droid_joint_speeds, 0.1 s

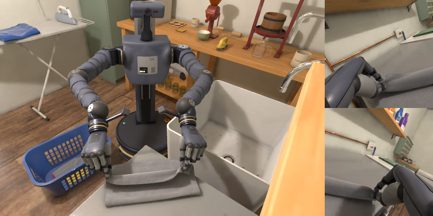R joints 93 26 -86 53 45 -36 65, 854 -193 912, 55 20 -81, 83 -21 51, 0, tips 18 36 125, 17 51 126, 6 45 63, -10 43 56, -22 41 51. L joints 91 10 -80 47 34 -42 71, 854 61 912, 55 -22 -80, -83 -20 -52, 0, tips 19 -36 125, 17 -52 126, 6 -45 63, -10 -43 56, -22 -42 51. Torso joints 464. Camera 1228 -97 1470, -77 14 -62, 15 99 4

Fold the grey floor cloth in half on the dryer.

[-0.01, 0.06, 0.01, 0.14, -0.03, -0.13, 0.11, 1.00, 0.000, 0.000, 0.000, 0.000, 0.000, 0.000, 0.000, 0.000, 0.000, 0.000, 0.000, 0.000, 0.000, 0.000, 0.000, -0.01, 0.03, 0.02, 0.10, 0.02, -0.15, 0.06, 1.00, 0.000, 0.000, 0.000, 0.000, 0.000, 0.000, 0.000, 0.000, 0.000, 0.000, 0.000, 0.000, 0.000, 0.000, 0.000, 0.000]
